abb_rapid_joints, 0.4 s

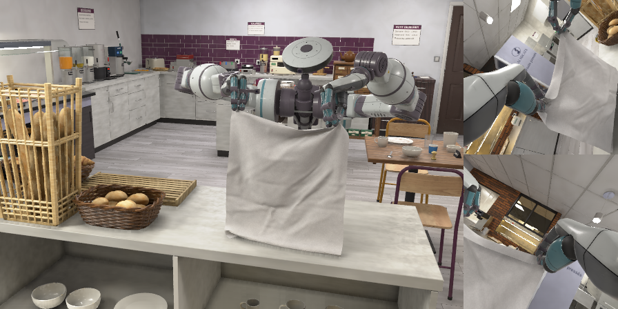R joints -41 139 78 86 24 -29 82, 1005 -129 1359, 75 22 -62, 60 16 78, 0, tips 21 55 150, 30 67 153, 6 68 152. L joints 127 33 -72 63 87 -54 -26, 1015 167 1335, 49 0 -87, -58 75 -33, 0, tips 20 -52 153, 29 -68 156, 6 -65 154. Torso joints 438. Camera 2397 190 1599, -94 -23 -27, -24 97 1
T_ROB_R: MoveAbsJ [-41.3,139.2,77.6,86.1,24.4,-28.5,81.5], vmax, fine, tool0;
T_ROB_R: g_MoveTo 0.0;
T_ROB_R: Set_thumb [20.7,54.9,149.5];
T_ROB_R: Set_index [29.9,66.9,153.1];
T_ROB_R: Set_middle [5.6,68.1,152.1];
T_ROB_L: MoveAbsJ [126.9,32.7,-72.5,62.6,87.5,-53.8,-26.1], vmax, fine, tool0;
T_ROB_L: g_MoveTo 0.0;
T_ROB_L: Set_thumb [20.0,-52.1,153.2];
T_ROB_L: Set_index [29.3,-68.1,155.7];
T_ROB_L: Set_middle [5.9,-64.6,154.5];
Set_torso [438.4];

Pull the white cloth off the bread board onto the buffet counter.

T_ROB_R: MoveAbsJ [-44.5,142.4,81.7,76.8,18.3,-20.8,83.6], vmax, fine, tool0;
T_ROB_R: Set_thumb [23.2,62.0,146.9];
T_ROB_R: Set_index [29.4,60.0,150.4];
T_ROB_R: Set_middle [5.8,67.4,151.8];
T_ROB_L: MoveAbsJ [128.4,27.2,-70.5,52.0,86.9,-52.0,-31.2], vmax, fine, tool0;
T_ROB_L: g_MoveTo 0.4;
T_ROB_L: Set_thumb [23.6,-71.5,146.2];
T_ROB_L: Set_index [29.5,-53.0,149.6];
T_ROB_L: Set_middle [6.4,-58.8,151.4];
